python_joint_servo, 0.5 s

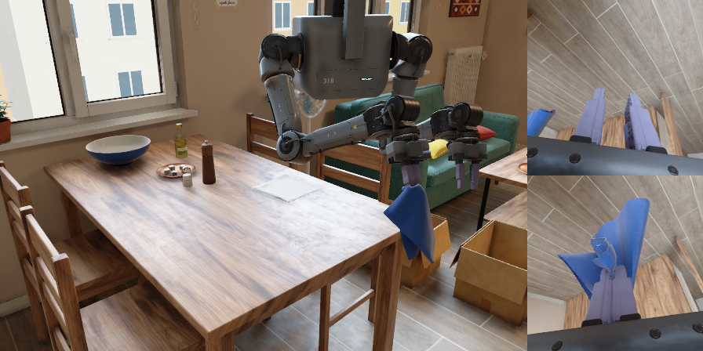R joints 35 0 -42 94 18 -98 24, 590 -2 236, 50 0 -86, 0 100 0, 4. L joints -4 -8 5 128 12 -100 -34, 448 247 172, 42 -11 -90, 27 96 0, 26. Torso joints 517. Base. Camera 1500 -518 658, -92 14 -36, 16 99 -2
right.servo_j([0.605, -0.007, -0.734, 1.644, 0.314, -1.717, 0.424])
right.gripper.move(0.004)
left.servo_j([-0.062, -0.134, 0.084, 2.241, 0.214, -1.748, -0.592])
left.gripper.move(0.026)
torso.move(0.517)
base.move(0.000, 0.000, 0.000)

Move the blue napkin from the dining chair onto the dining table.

right.servo_j([0.604, -0.007, -0.733, 1.645, 0.313, -1.716, 0.423])
right.gripper.move(0.000)
left.servo_j([-0.062, -0.134, 0.083, 2.241, 0.213, -1.747, -0.591])
base.move(0.007, 0.009, -0.117)
